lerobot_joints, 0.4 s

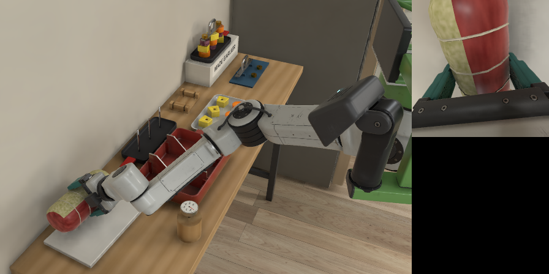R joints 39 71 -114 70 20 -50 5, 1067 -124 983, 70 -29 -65, -61 25 -76, 88. Torso joints 579. Base. Camera 641 740 1903, 8 -79 -61, -99 -11 2
{"j1.pos": 39.4, "j2.pos": 71.0, "j3.pos": -114.1, "j4.pos": 69.7, "j5.pos": 19.9, "j6.pos": -49.6, "j7.pos": 4.9, "grip.pos": 94, "t1.pos": 578.8, "forward.pos": 0.0, "left.pos": 0.0, "turn_left.pos": 0.0}

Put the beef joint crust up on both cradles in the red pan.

{"j1.pos": 41.3, "j2.pos": 73.8, "j3.pos": -112.9, "j4.pos": 75.1, "j5.pos": 20.8, "j6.pos": -52.7, "j7.pos": 4.2, "grip.pos": 83, "t1.pos": 579.8, "forward.pos": 0.0, "left.pos": 0.0, "turn_left.pos": 0.0}
